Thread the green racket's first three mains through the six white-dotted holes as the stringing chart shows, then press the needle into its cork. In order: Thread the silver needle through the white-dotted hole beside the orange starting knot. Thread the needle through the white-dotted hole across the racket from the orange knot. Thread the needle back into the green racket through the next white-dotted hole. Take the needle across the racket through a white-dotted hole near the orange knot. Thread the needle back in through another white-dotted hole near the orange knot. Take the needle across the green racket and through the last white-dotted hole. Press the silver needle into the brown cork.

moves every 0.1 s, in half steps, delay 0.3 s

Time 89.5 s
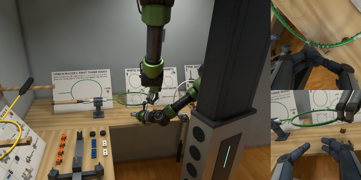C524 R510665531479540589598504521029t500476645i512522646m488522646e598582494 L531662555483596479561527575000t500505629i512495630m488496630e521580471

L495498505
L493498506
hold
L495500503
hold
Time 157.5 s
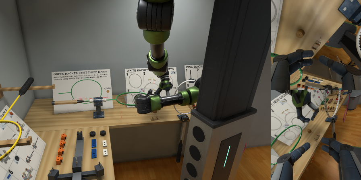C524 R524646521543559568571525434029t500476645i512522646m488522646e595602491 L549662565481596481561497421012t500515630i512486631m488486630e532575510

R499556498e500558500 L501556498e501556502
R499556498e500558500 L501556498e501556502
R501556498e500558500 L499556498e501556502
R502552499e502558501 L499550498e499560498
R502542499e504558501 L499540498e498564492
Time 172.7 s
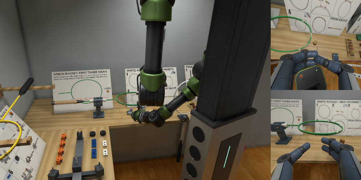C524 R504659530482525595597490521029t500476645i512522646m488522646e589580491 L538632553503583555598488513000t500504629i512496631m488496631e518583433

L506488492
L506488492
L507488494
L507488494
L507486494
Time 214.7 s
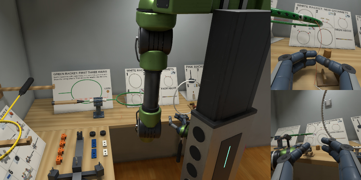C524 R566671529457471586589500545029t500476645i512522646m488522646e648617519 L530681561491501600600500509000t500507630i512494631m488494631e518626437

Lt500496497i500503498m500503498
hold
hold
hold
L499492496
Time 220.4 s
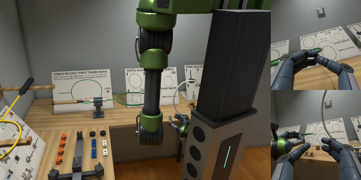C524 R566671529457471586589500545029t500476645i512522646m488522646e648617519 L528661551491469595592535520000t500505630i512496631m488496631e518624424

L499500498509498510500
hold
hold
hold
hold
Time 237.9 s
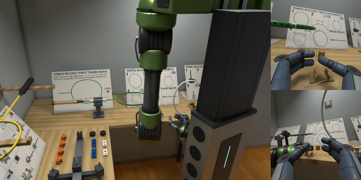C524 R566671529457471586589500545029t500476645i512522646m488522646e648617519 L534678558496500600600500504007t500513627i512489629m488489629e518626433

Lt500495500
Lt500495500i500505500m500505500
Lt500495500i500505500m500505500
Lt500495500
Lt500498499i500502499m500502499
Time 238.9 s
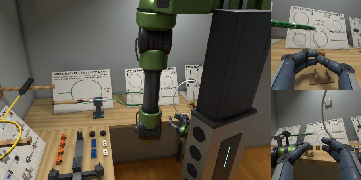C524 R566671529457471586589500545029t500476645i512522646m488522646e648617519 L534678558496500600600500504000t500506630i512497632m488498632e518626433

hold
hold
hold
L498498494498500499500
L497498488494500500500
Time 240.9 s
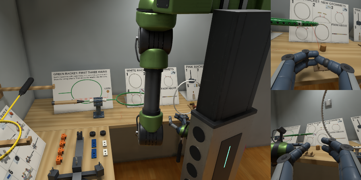C524 R566671529457471586589500545029t500476645i512522646m488522646e648617519 L532679552496517598600500504000t500505630i512498631m488498631e518624423

L496508486487500499500
L496508486487500499500
L496508485487500499500
L496508486487500499500
L498508486487500499500
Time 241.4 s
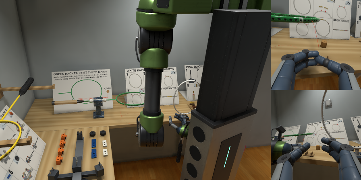C524 R566671529457471586589500545029t500476645i512522646m488522646e648617519 L532680550496525597600500504000t500505630i512498631m488498631e519623420

L499508488490500501500
L501508487490500501500
L499508488490500501500
L499508488489500499500
L497508488489500499500
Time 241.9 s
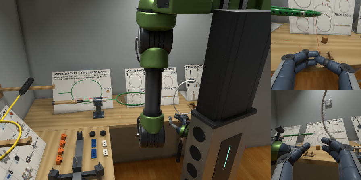C524 R566671529457471586589500545029t500476645i512522646m488522646e648617519 L531682547496533594600500504000t500505630i512498631m488498631e519623418

L497508488491500498500
L499508490492500500500
L499510490492500500500
L500510492492500500500
L498512492492500500500
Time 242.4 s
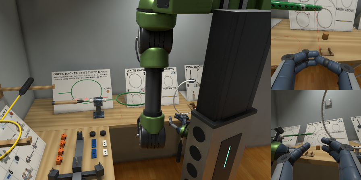C524 R566671529457471586589500545029t500476645i512522646m488522646e648617519 L531684545496540591600500504000t500505630i512498631m488498631e519622416

L498510492492500500500
L498510492492500500500
L498510492492500500500
L498510492492500500500
L498508492492500500500
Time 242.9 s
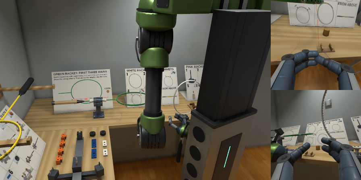C524 R566671529457471586589500545029t500476645i512522646m488522646e648617519 L531686543496545589600500504000t500505630i512498631m488498631e519622416

L498508492492500500500
L500508492492500500500
L500508492494500500500
hold
hold
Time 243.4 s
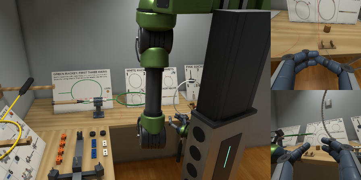C524 R566671529457471586589500545029t500476645i512522646m488522646e648617519 L531688542497550587600500504000t500505630i512498631m488498631e520622416

hold
hold
hold
hold
hold
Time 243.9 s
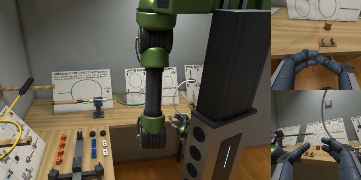C524 R566671529457471586589500545029t500476645i512522646m488522646e648617519 L531689541497553585600500504000t500505630i512498631m488498631e520622416

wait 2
L501500498
L502500491
L501500487
L500500485
L500500485
L502500483
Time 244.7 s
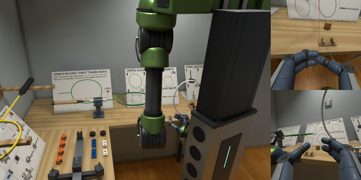C524 R566671529457471586589500545029t500476645i512522646m488522646e648617519 L531689541497553585600500504000t500505630i512498631m488498631e520622415

L502500483
L502500483
L502500483
L502500483
L500504485
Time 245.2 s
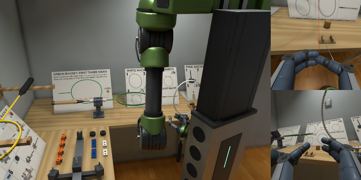C524 R566671529457471586589500545029t500476645i512522646m488522646e648617519 L531690538497553585600500504000t500505630i512498631m488498631e520621413

L500508492502500499500
L497510497506500500500
L497512503
L497514503508500500500
L497514505
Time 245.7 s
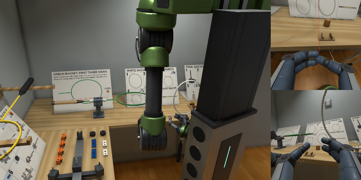C524 R566671529457471586589500545029t500476645i512522646m488522646e648617519 L531690535497552585600500504000t500505630i512498631m488498631e520621411

L497514505506500500500
L496512509508500500500
L496510509508500500500
L496508509510500499500
L496506509508500500500
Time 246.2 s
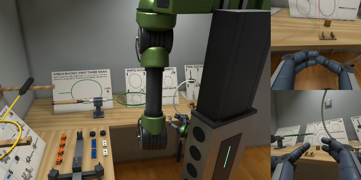C524 R566671529457471586589500545029t500476645i512522646m488522646e648617519 L531693536497548587600500504000t500505630i512498631m488498631e520621413

L496506509508500500500
L496506509509500502500
L496506509509500502500
L497508511508500500500
L497506511508500500500
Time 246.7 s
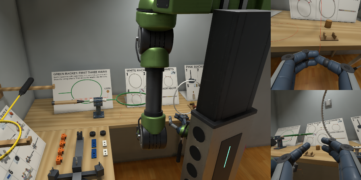C524 R566671529457471586589500545029t500476645i512522646m488522646e648617519 L530694538497543590600500504000t500505630i512498631m488498631e520622416

L498506509
L500502506504498501500
hold
hold
hold
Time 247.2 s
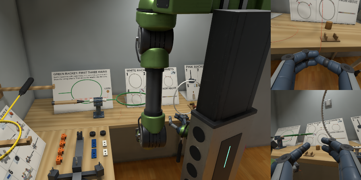C524 R566671529457471586589500545029t500476645i512522646m488522646e648617519 L529696540497539592600500504000t500505630i512498631m488498631e520623419

hold
hold
hold
L499500498
Lt500496497i500503498m500503498
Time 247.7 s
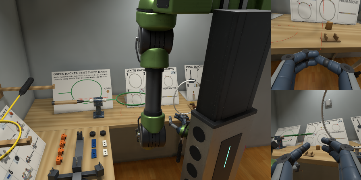C524 R566671529457471586589500545029t500476645i512522646m488522646e648617519 L529696541496538592600500505000t500505630i512498631m488498631e520623420

Lt500504499i500495499m500495499
Lt500513500i500489499m500485500
Lt500516500i500483500m500481500
Li500485500
hold
hold
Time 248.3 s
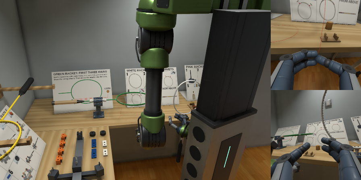C524 R566671529457471586589500545029t500476645i512522646m488522646e648617519 L529696541496538592600500505000t500510629i512494630m488493631e520623419

hold
hold
hold
L500498494504500499500
L502498483512500499500
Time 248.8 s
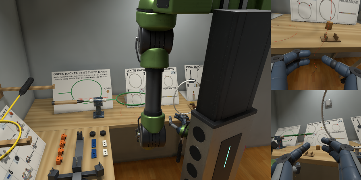C524 R566671529457471586589500545029t500476645i512522646m488522646e648617519 L529696541496538592600500505026t500522629i512479630m488479631e520623419

L503496472519498501500
L502494467525498502500
L503492464527498501500
L503492464527496501500
L503492462527496501500
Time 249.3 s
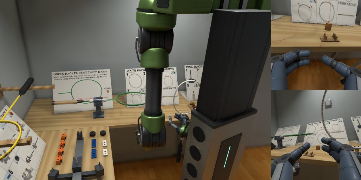C524 R566671529457471586589500545029t500476645i512522646m488522646e648617519 L530695539496534594600500505026t500522629i512479630m488479631e520623419

L503492462527496501500
L500494467525496502500
L500496477
hold
hold
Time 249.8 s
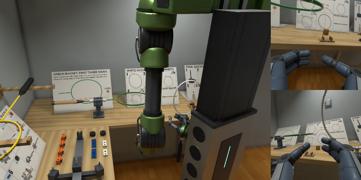C524 R566671529457471586589500545029t500476645i512522646m488522646e648617519 L530694532493517598600500507026t500522629i512479630m488479631e519622417

hold
hold
hold
hold
hold
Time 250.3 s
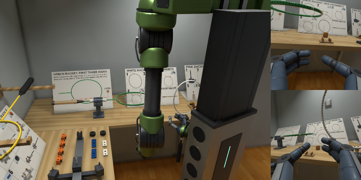C524 R566671529457471586589500545029t500476645i512522646m488522646e648617519 L530693529492509599600500508026t500522629i512479630m488479631e519623417

R499498498 L499502498
Re507506504 L499508498e502508499
Re515510509 L499518498e502518499
R500498500e519516510 L500528500e501526504
Re527522516 L500536500e500538500
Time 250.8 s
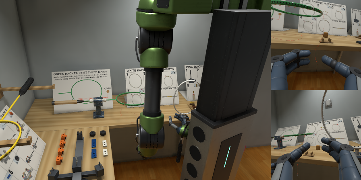C524 R566671529457471586589500545029t500476645i512522646m488522646e648617519 L530693529492509599600500508026t500522629i512479630m488479631e518623417

Re534530520 L500544500e501550496
Re535534522 L500548500e500554494
Re533534522 L500552500e501556496
Re530534521 L499552498e501556498
Re527534518 L499552498e501552498
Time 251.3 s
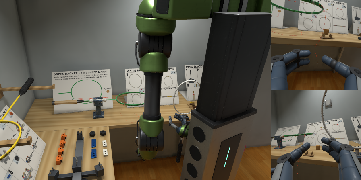C524 R566671529457471586590500545029t500476645i512522646m488522646e651620521 L530699529492509599600500508026t500522629i512479630m488479631e519628418

R499500498e525530516 L499546498e502548499
Re520526511 L500540500e500542500
Re515520509 L500532500e500532500
L500522500e500522500
hold
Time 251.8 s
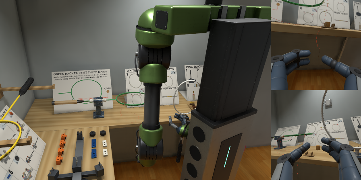C524 R566670529457471586589500545029t500476645i512522646m488522646e657627525 L530708529492509599600500508026t500522629i512479630m488479631e519638417

hold
hold
L499500498
hold
hold
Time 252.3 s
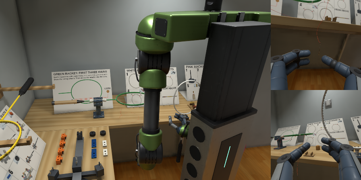C524 R566670529457471586589500545029t500476645i512522646m488522646e659630526 L530713529492509599600500508026t500522629i512479630m488479631e519642417

L503498505502500499500t500495500i500505500m500506499
L507496513506500500500
L509496520508500500500t500495500
L509498520509500502500t500498500i500501500m500501500
L508498523509500502500t500494496i500504498m500504498
L509498520509498502500t500498499i500501500m500501500
L509498520508498500500t500495498i500504499m500504499
L509498520508498500500t500501502i500501501m500501501
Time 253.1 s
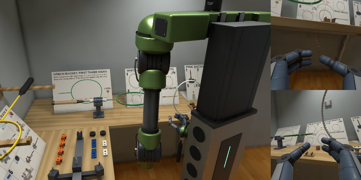C524 R566670529457471586589500545029t500476645i512522646m488522646e659630526 L531712532492506600600500508016t500517629i512484630m488484630e518643420

L506498515t500499500i500502500m500502500
Lt500503502i500499501m500499501
L501500504t500502501
hold
hold
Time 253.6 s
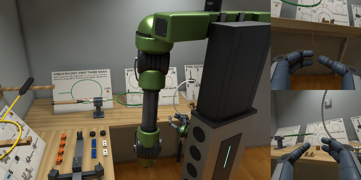C524 R566670529457471586589500545029t500476645i512522646m488522646e659630526 L533712536491500600600500509009t500513628i512487630m488487630e517645426

hold
L499498502
L500498506
L499498511
L499498511
L499498511
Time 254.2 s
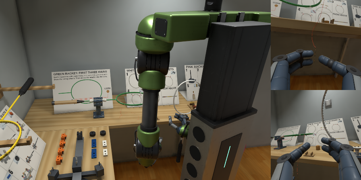C524 R566670529457471586589500545029t500476645i512522646m488522646e659630526 L533712536491500600600500509012t500515629i512486630m488486631e517645426

L499496511
L499496511
L497498511
L498498507
hold
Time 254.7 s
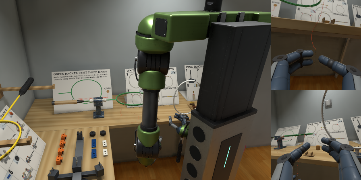C524 R566670529457471586589500545029t500476645i512522646m488522646e659630526 L533712538491500600600500509012t500515629i512486630m488486631e517645428

hold
hold
Lt500496500i500504500m500504500
L500500500t500495500i500505500m500505500
Li500505500m500505500
Lt500495500i500505500m500505500
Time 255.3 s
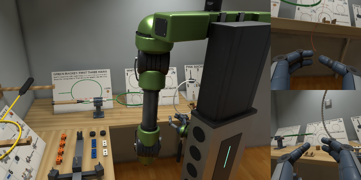C524 R566670529457471586589500545029t500476645i512522646m488522646e659630526 L533711540491500600600500509012t500515629i512486630m488486631e517645429

L500500500t500495500i500505500m500505500
Li500505500m500505500
Lt500498499i500502499m500502499
Lt500496498i500503498m500503498
Li500503498m500503498
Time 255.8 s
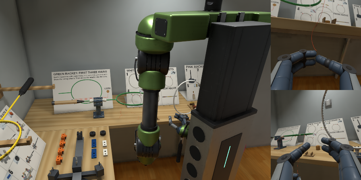C524 R566670529457471586589500545029t500476645i512522646m488522646e659630526 L533711540491500600600500509000t500507629i512494631m488494631e517645429

Li500502499
Lt500498499m500502499
hold
hold
Li500502499m500502499
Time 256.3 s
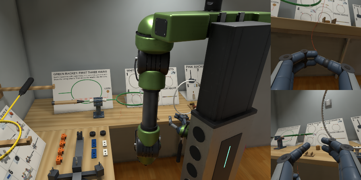C524 R566670529457471586589500545029t500476645i512522646m488522646e659630526 L533711540491500600600500509000t500505628i512495630m488496630e517645429

L499502498t500498499
L499506498
L499508498
L500512500
L500512500
L500514500
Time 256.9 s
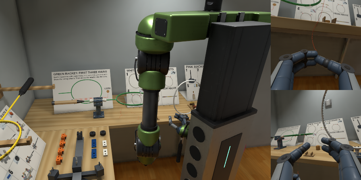C524 R566670529457471586589500545029t500476645i512522646m488522646e659630526 L533712540491500600600500509000t500505628i512495630m488496630e517645429

L499514498
L499512498
L499512498
L500512500
L499512498
